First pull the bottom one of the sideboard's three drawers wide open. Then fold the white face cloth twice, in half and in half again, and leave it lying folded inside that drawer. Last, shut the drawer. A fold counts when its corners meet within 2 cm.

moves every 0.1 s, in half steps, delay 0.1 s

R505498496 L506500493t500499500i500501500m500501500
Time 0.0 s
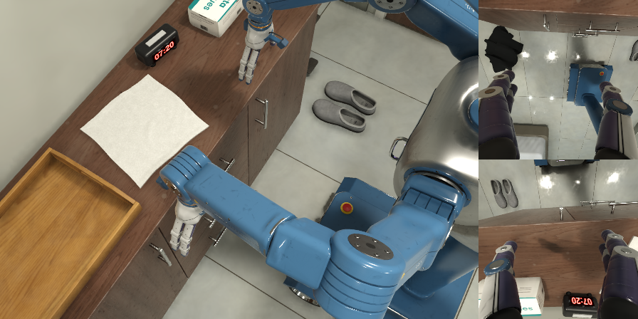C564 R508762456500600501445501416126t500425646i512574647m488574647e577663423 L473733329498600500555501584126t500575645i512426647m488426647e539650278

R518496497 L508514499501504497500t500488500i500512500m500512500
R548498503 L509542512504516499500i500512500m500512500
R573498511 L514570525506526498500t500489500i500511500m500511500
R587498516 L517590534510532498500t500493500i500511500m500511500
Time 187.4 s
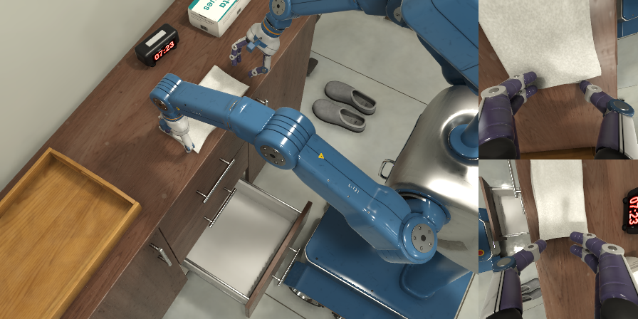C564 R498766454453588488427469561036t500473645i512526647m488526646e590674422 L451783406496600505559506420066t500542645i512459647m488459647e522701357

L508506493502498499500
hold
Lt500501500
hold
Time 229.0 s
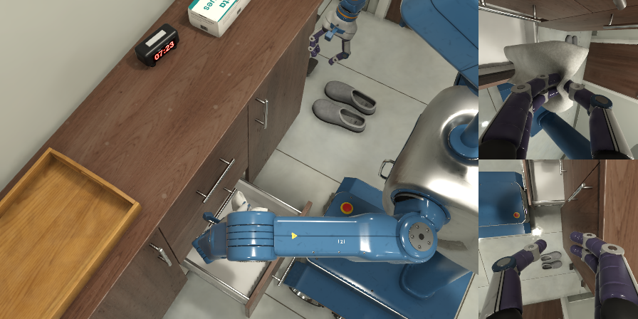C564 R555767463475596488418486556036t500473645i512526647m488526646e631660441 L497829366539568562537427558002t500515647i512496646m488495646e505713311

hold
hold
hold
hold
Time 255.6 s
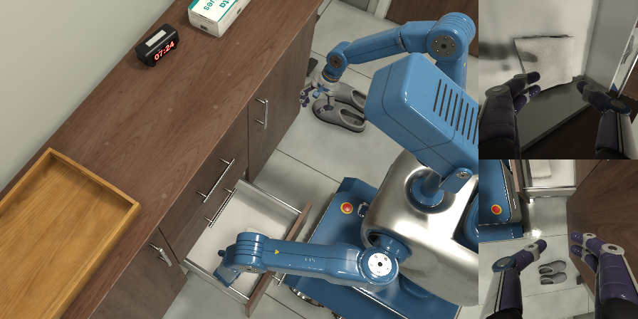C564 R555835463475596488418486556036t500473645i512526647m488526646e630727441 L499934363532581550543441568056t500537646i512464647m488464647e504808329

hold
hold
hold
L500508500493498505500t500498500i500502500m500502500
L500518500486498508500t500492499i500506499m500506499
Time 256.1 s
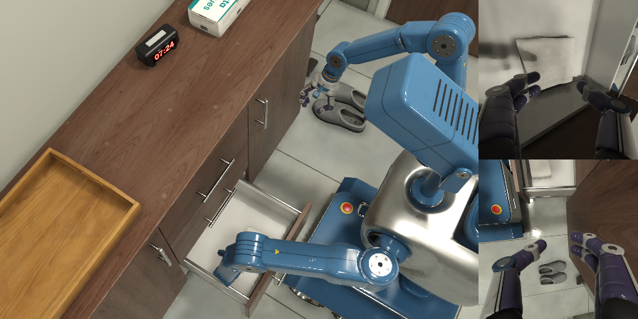C564 R555835463475596488418486556036t500473645i512526647m488526646e630727441 L499933363531581549543442569056t500537646i512464647m488464647e504807329

L500522500485496510500t500497500i500502500m500502500
L500522500485496510500t500491498i500507499m500507499
L500522500485496510500t500497500i500502500m500502500
L501524502485496510500t500492499i500507499m500506499
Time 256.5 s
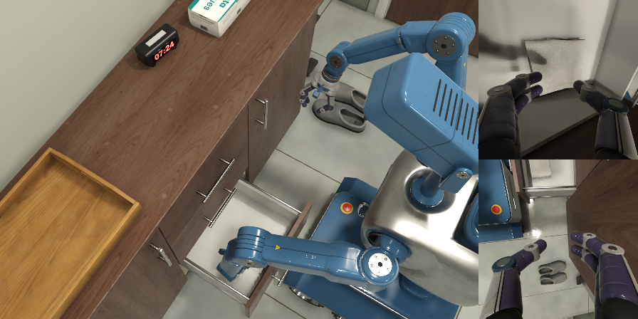C564 R555835463475596488418486556036t500473645i512526647m488526646e630727441 L498938363525588541545452575046t500531645i512468647m488468646e505807333

L501524502485496510500t500503501i500499500m500499500
L501522502483496511500m500498501
L503522501485496510500
L504524500484496508500
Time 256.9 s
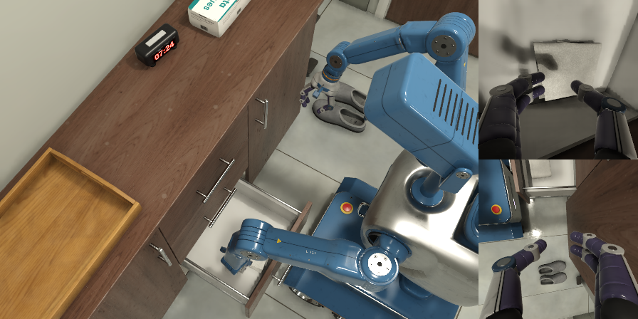C564 R555835463475596488418486556036t500473645i512526647m488526646e630727441 L497944363517594530546465582042t500530645i512471646m488470646e506809339

L504526499486496508500
L504530499490496508500t500501500
L506532498493498505500
L506530500
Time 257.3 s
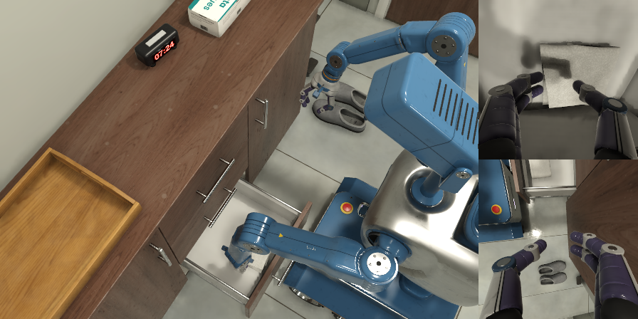C564 R555835463475596488418486556036t500473645i512526647m488526646e630727441 L497950363512597521545476586045t500532645i512470646m488469647e509814344

L506516498
hold
hold
hold
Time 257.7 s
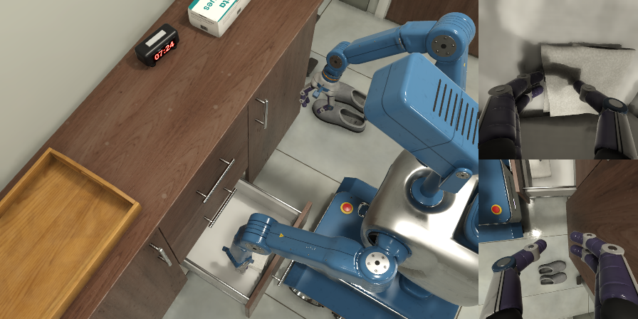C564 R555835463475596488418486556036t500473645i512526647m488526646e630727441 L497955363511598519545478587046t500532645i512470646m488469647e510818345

L506502498503500501500
L506506498
L506508498
L506496498
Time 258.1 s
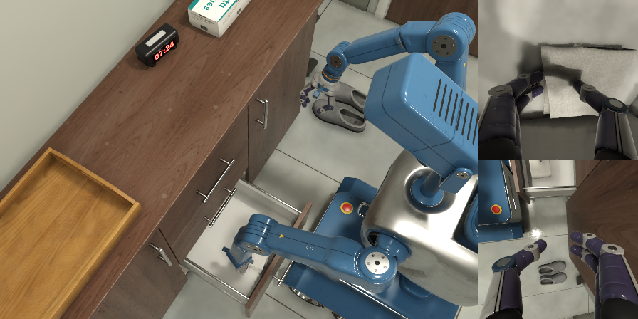C564 R555835463475596488418486556036t500473645i512526647m488526646e630727441 L497956363511597520545477587046t500532645i512470646m488469647e510819345

hold
hold
R504498499
hold
hold
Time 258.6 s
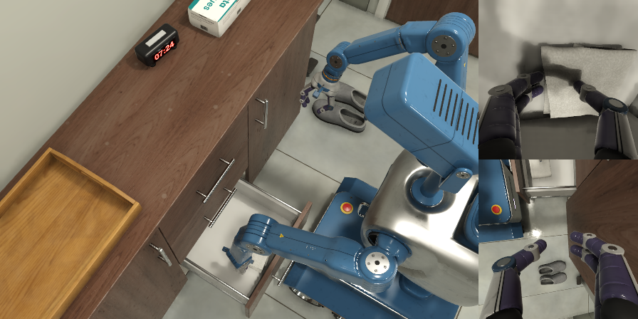C564 R555835463475596488418486556036t500473645i512526647m488526646e630727441 L497956364511597520545477587046t500532645i512470646m488469647e510819345

Lt500499500i500501500m500502500
L506498498t500495500i500504500m500506500
L506500500
L509500501503502501500t500495500i500504500m500506500
L509500501504502500500t500495500i500504500m500506500
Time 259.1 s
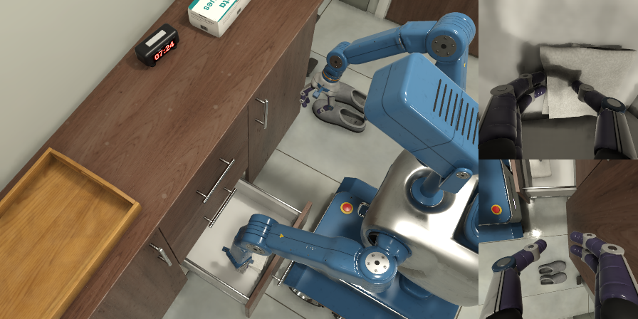C564 R555835463475596488418486556036t500473645i512526647m488526646e630727441 L497956364511597520545477586039t500529646i512473646m488474647e511820345

L509500501506500498500t500495500i500504500m500506500
L510498503506498498500t500495500i500504500m500505500
L508498503506498498500t500495500i500504501m500505500
L507498502506500498500t500495500i500504501m500505500
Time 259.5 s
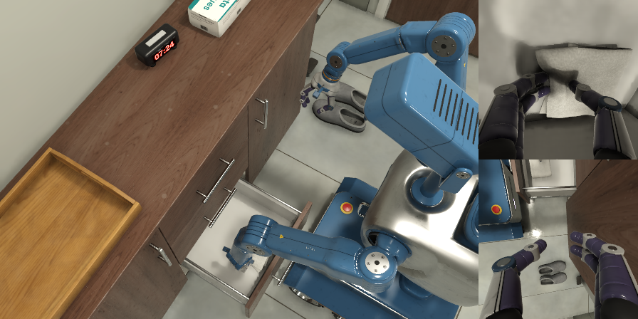C564 R555835463475596488418486556036t500473645i512526647m488526646e630727441 L497956365512597523545474585028t500524646i512477646m488480647e511820345

L507498502506500498500t500495500i500504500m500505500
L508498503t500494500i500505500m500506500
L508498503t500494500i500505500m500506500
L508496503t500494500i500505500m500506500
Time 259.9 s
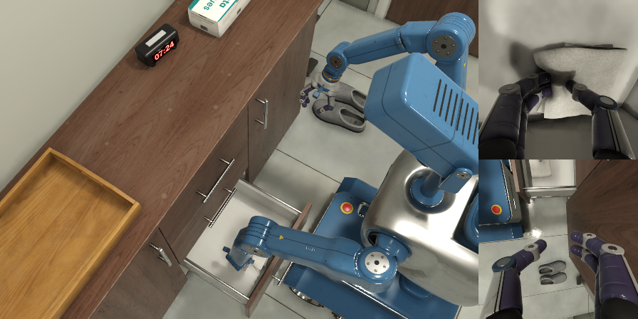C564 R555835463475596488418486556036t500473645i512526647m488526646e630727441 L498957366513596526544471585018t500519646i512482647m488486647e510821344

L508496503502500499500t500494500i500505500m500506500
L508498503t500493499i500506499m500506499
L508498503504500499500t500493499i500506500m500507499
L508498503t500498499i500506500m500507499
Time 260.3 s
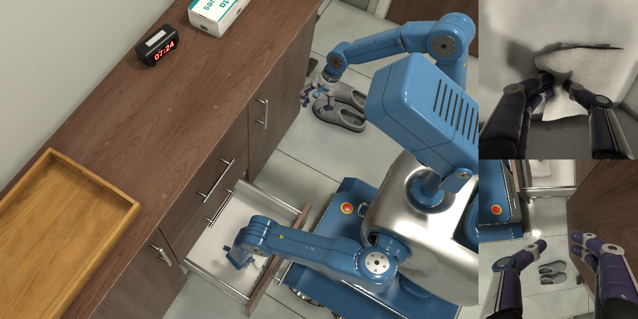C564 R555835463475596488418486556036t500473645i512526647m488526646e630727441 L498956367514595527544470584009t500514646i512487647m488490648e511821345

L507498502i500506500m500503499
L507498502502500499500i500507499
L507498502i500507499
L506498500503500501500i500507499
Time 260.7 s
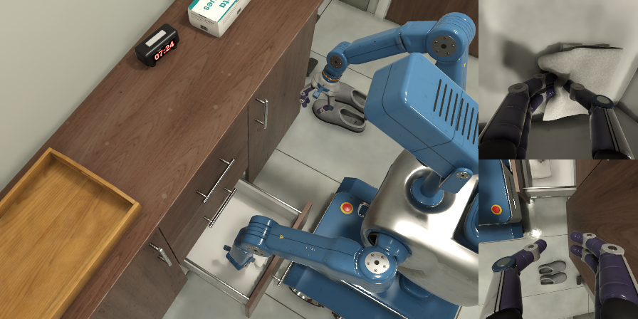C564 R555835463475596488418486556036t500473645i512526647m488526646e630727441 L499956368515595528544468584008t500516647i512491648m488491648e511821345

L506498500i500508499
Li500506499
Lt500490496i500507496m500507497
Lt500484493i500512494m500512495
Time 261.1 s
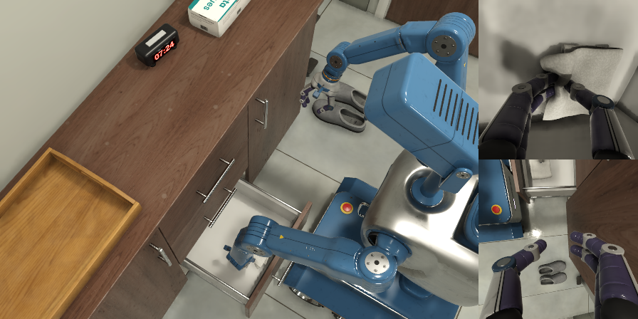C564 R555835463475596488418486556036t500473645i512526647m488526646e630727441 L499956368514595529544468584007t500517647i512493648m488491647e511821345

Lt500480491i500515492m500515493
Lm500513494
Li500514493
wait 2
L506492500
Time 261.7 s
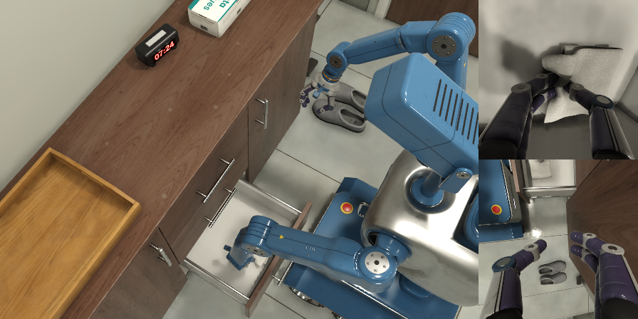C564 R555835463475596488418486556036t500473645i512526647m488526646e630727441 L499956368514595529544468584004t500515646i512494647m488494646e511821345

L507484502
L508476503
L510474505
L511472507
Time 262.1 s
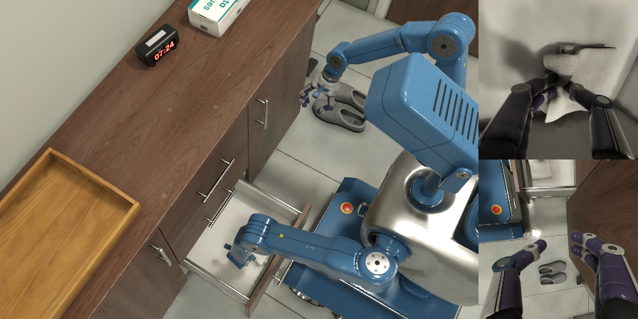C564 R555835463475596488418486556036t500473645i512526647m488526646e630727441 L499953369514595529544468584003t500515646i512494647m488494646e510819345

L511470507500502500500
L515470511
L518472514501502497500
L518472519501504497500
